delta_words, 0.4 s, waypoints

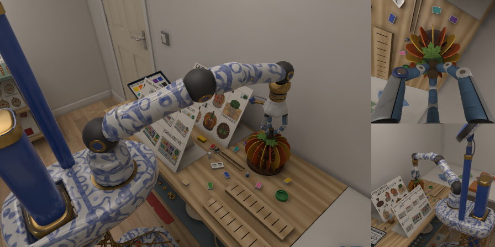R 302 636 769, 0 100 0, 88 0 48, 17, tips 0 -17 146, 14 8 146, -14 7 145. Base. Camera 821, -4 60 80, 100 6 0

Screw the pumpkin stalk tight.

R down 1 cw 15 close 15t500516492i483489489m517488489 B500500500
